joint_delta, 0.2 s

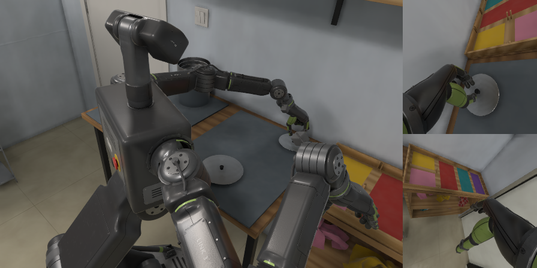R joints 112 104 -77 132 -96 93 -138, 311 -428 1070, 0 0 -100, 96 -29 0, 96, tips 15 -12 123, 21 106 124, 4 106 125, -13 107 122, -28 104 102. L joints 82 13 -91 45 86 -46 0, 690 65 860, 0 0 -100, -85 53 0, 20, tips 15 -29 124, 23 -64 125, 6 -64 125, -10 -40 66, -21 -39 60. Torso joints 379. Base. Camera -167 -668 1611, 39 71 -59, 88 -47 2

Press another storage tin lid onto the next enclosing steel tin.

L490497502491499507493501t500500500m500500500r500500499l500500500 B500500500
